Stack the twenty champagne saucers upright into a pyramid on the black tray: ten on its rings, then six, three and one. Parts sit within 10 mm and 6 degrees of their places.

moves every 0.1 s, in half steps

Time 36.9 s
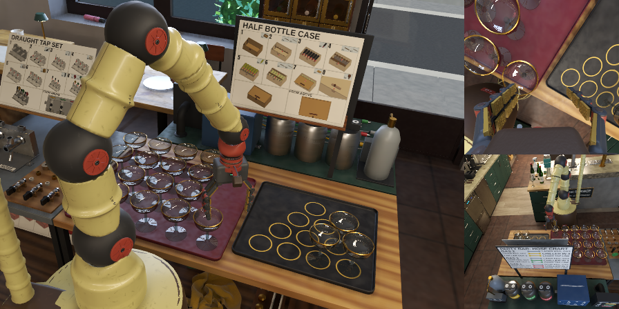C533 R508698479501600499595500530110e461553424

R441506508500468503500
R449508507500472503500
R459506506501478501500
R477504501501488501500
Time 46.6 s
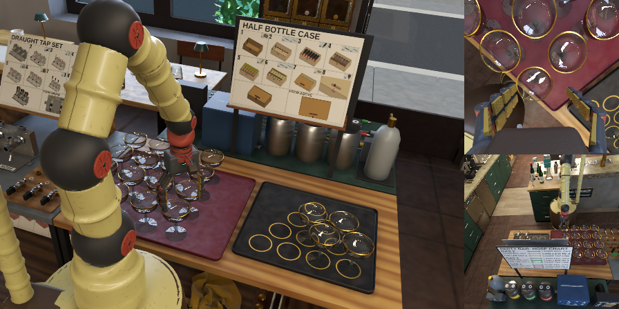C533 R474700490501600499586500551110e451552424

R472504498
hold
hold
R503496497501500501500
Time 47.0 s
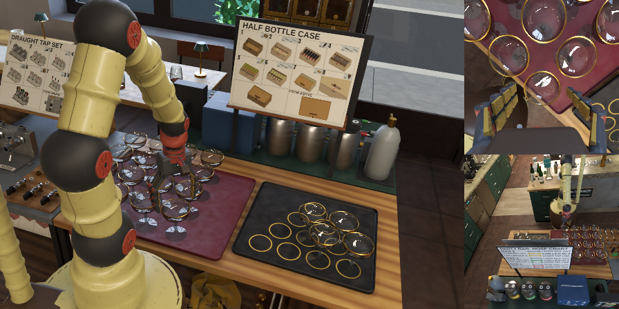C533 R470701490500600499586500551110e450552424

hold
hold
R501498499
hold
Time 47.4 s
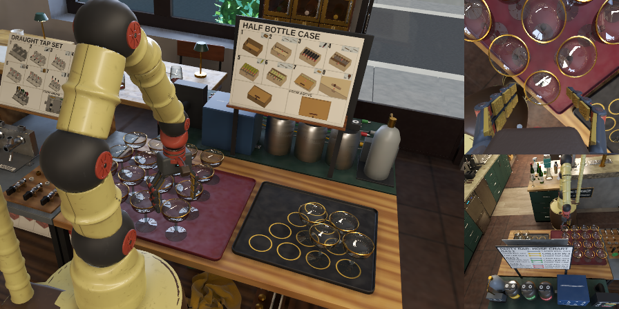C533 R470700489500600499586500551110e450552424

R503500500
R504500498
R504498498
hold
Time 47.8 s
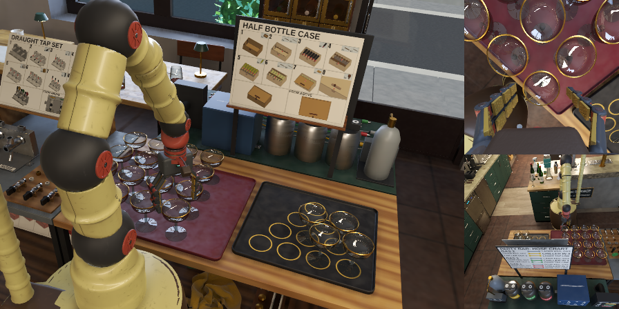C533 R470701490500600499586500551110e450552425

hold
hold
R500512497
R500526497500500500490
